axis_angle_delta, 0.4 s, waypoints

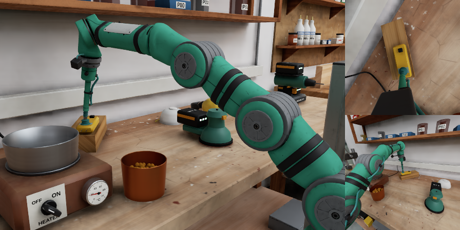R 147 -767 980, 2 -21 -98, -70 69 -16, 40. Camera 648 138 1276, -69 -68 -25, -70 71 1

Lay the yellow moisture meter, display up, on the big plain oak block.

position: -0.3 -0.3 1.4; rotation: -0.91 -0.31 -0.28 3.5
